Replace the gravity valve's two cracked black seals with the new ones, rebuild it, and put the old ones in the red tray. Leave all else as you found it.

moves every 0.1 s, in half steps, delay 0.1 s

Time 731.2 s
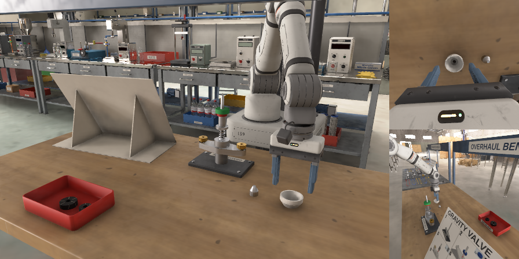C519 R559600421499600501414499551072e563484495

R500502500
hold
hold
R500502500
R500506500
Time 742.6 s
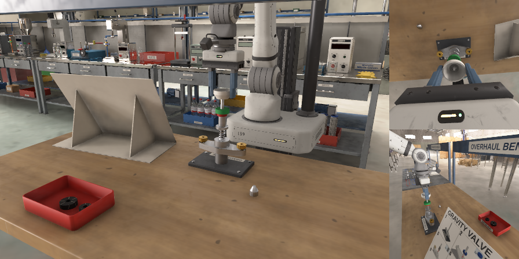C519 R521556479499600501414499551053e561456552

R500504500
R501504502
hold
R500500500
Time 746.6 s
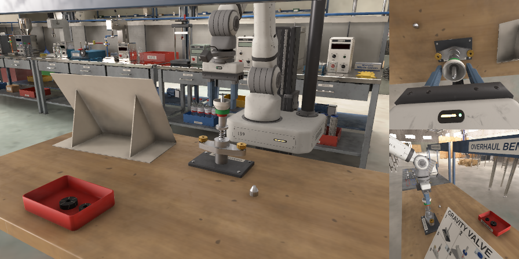C519 R521564479499600501414498551064e559457548

hold
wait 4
R500490500
R500480500
R498468501
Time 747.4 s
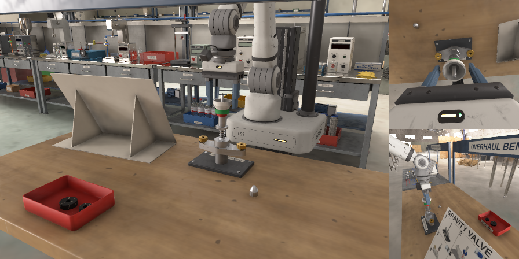C519 R521562479499600501414498551070e559457549

R501460502
R501450497500498500500
R503446491500496500500
R509458474500488500500
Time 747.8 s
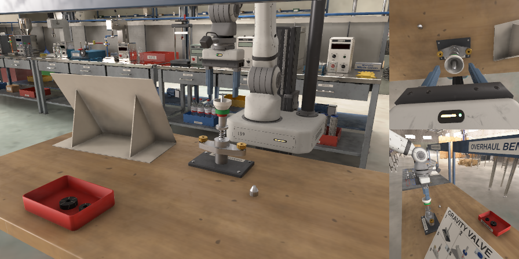C519 R521553478499600501414498550070e561456552

R515474455500478500500
R519494443500472500500
R521506439500470500500
R523512438500470500500
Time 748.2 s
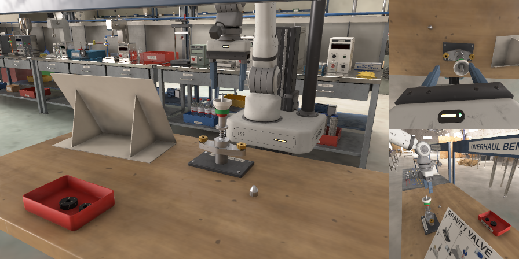C519 R524549469499600501407498536070e561457549

R523514438500470500500
R522518441500468500500
R520522445499466498500
R519530450499466498500
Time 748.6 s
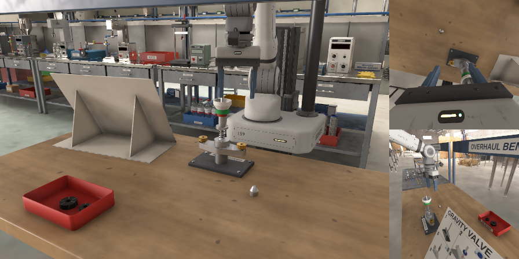C519 R529552457498600501401498514070e558459539

R518538456500468500500
R516544460500466500500
R515548465500466500500
R513548466497466499500
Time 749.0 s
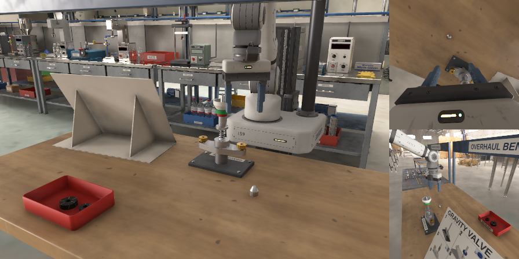C519 R532559448498600501400499492070e557463529

R515548465497466499500
R515548465500466500500
R513548466500466500500
R513550466500468500500
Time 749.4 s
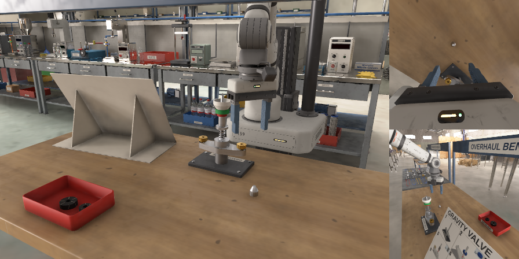C519 R535571440498600501406499465070e556467520

R512550468498470501500
R509552474500474500500
R507552483499478498500
R505548489499484498500
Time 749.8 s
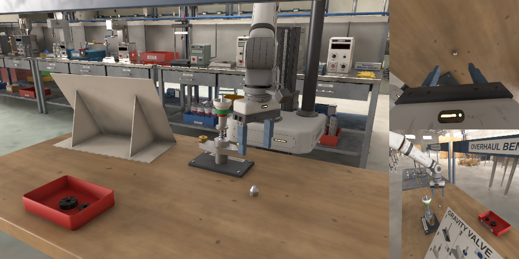C519 R537582434498600501416499446070e556472511

R503546493498490501500
R502546499498492501500
R501544502500494500500
R499540503500494500500
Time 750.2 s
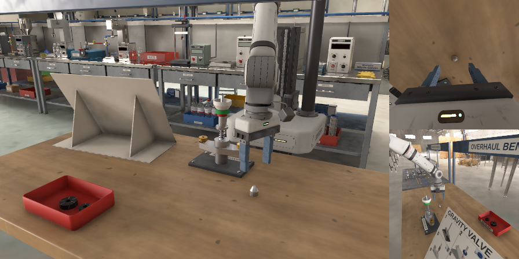C519 R538592433498600500420498440070e555476506

R500536500500496500500
R500528500500496500500
R500520500
hold
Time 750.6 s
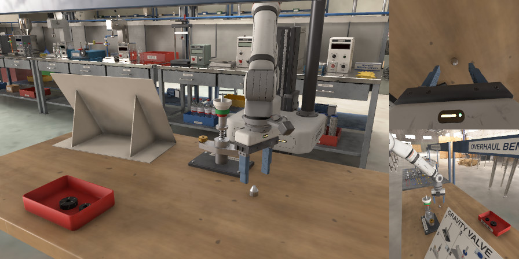C519 R538599433498600500422499437070e554479502

hold
R500500500
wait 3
R500502500500500500496
R500506500
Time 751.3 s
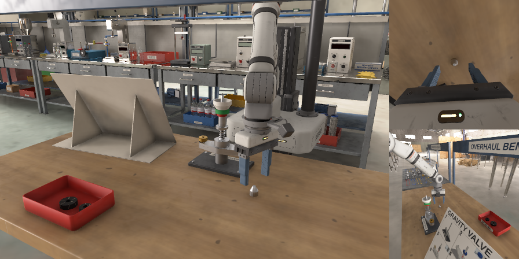C519 R538600433498600500422499437070e554479501

R500512500500500500496
R500514500500500500496
R500516500500500500496
R501516502500500500496
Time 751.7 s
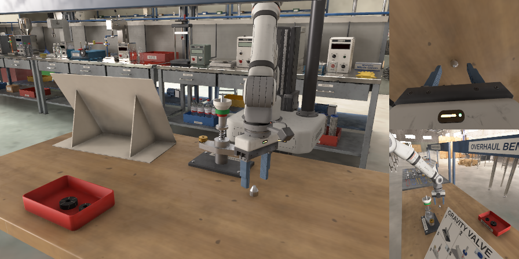C519 R538602433498600500422499437061e554480500

R501516502500500500496
R500516500500500500496
R500516500500500500496
R500516500500500500496
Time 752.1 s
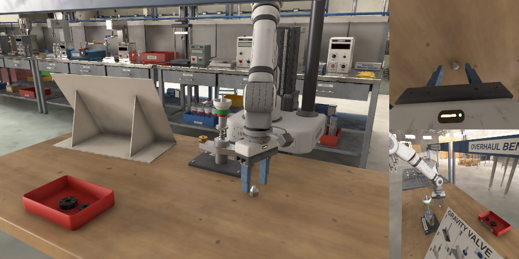C519 R538606433498600500422499437053e553482499

R500516500500500500496
R500514500500500500496
R500512500500500500496
R500508500500500500496
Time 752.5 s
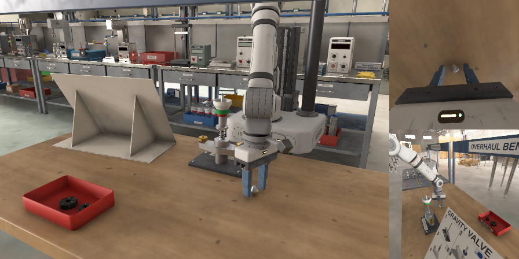C519 R538609433498600500422499437045e553483497

R500504500500500500496
R500502500500500500496
R500500500500500500495
hold
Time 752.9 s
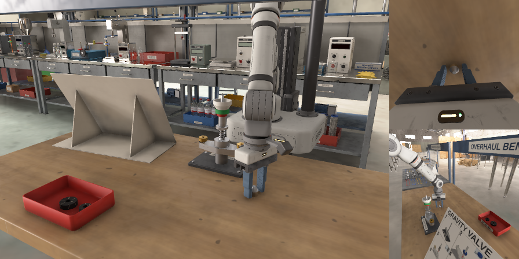C519 R538610433498600500422499437036e553484496

hold
hold
R500500500500500500494
hold
R500500500500500500494
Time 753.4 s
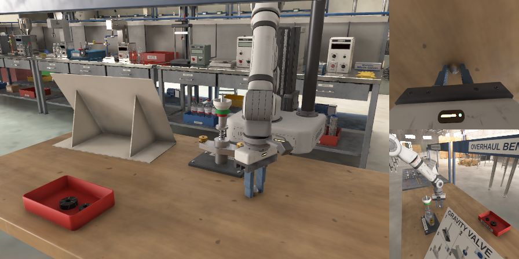C519 R538610433498600500422499437030e553484496

hold
R500498500500500500494
hold
R500498500500500500494
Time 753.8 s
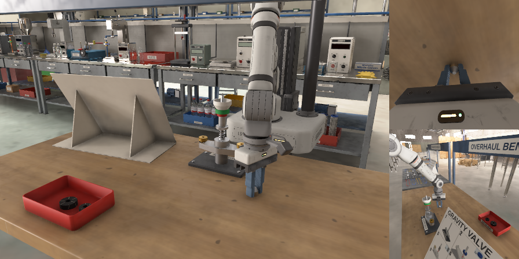C519 R538610433498600500422499437021e553484496

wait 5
R501496502
R501492502
R500484500500498500500
R500480500
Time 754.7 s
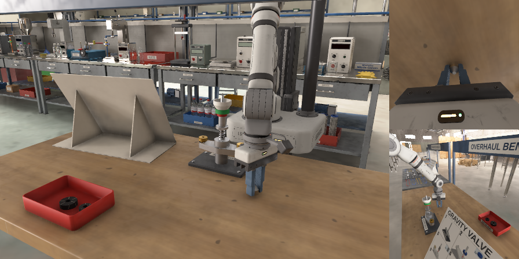C519 R538609433498600500422499437020e553484497

R500474500500498500500
R500472500500498500500
R500466500500496500500
R498464501500494500500
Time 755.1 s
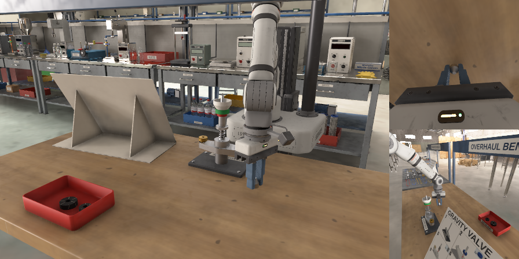C519 R538603433498600500424499436020e553481499

R498462504500492500500
R499460506500490500500
R500460507500486500500
R499458506500482500500
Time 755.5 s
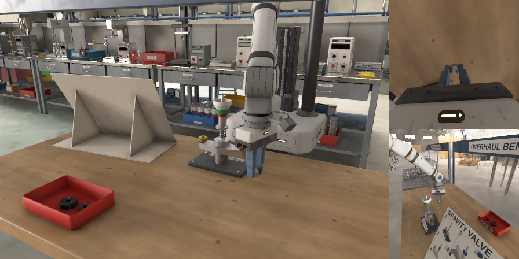C519 R537595434498600500428499431020e554478503

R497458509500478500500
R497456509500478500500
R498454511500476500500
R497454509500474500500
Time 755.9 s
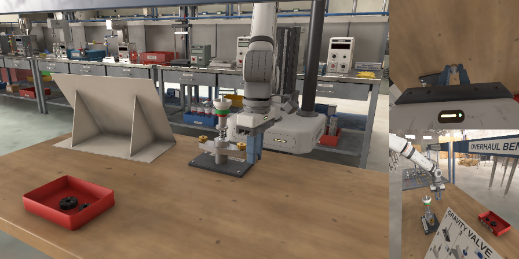C519 R537587435499600499439499420020e555474508

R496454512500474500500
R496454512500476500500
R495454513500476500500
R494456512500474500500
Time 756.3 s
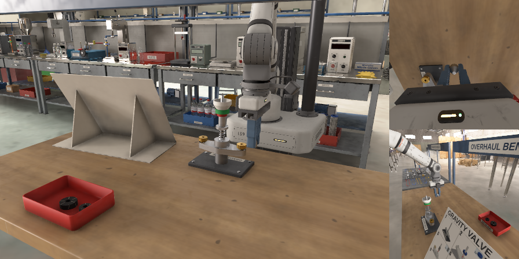C519 R536577438499600499455498411020e556470514

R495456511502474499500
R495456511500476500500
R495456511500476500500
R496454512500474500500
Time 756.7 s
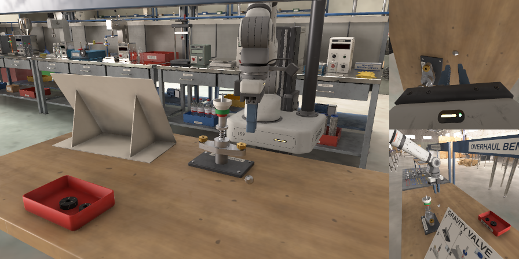C519 R535568440499600499472498404015e556467519

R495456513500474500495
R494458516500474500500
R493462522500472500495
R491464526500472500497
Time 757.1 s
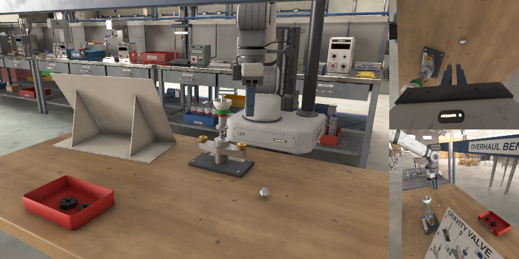C519 R533560442499600499489498401010e557464525

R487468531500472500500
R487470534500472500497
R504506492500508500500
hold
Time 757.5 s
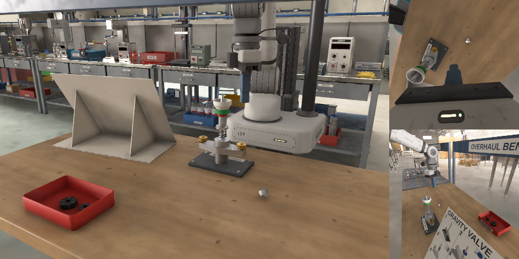C519 R531552448500600498510498401000e558461532

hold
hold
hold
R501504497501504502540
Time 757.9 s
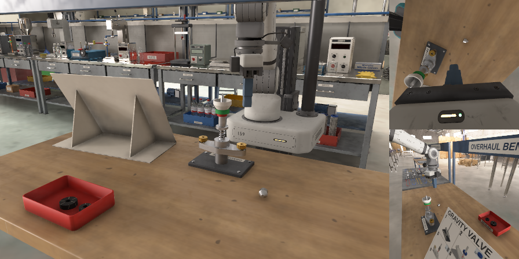C519 R532555446500600498501498400000e558462529

R501510494505510504540
R503512493508518504540
R503518491509522506537
R504520488511526509500
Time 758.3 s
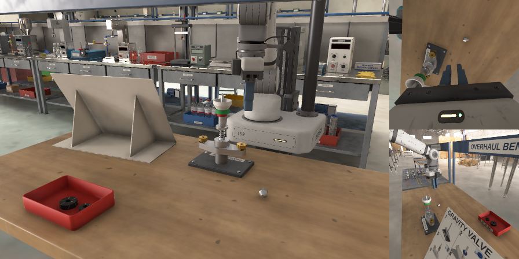C519 R533557445497600502492502400018e558463527

R504522488512530511500
R505522489513532508500
R504524488513530508500
R504524488513530508500
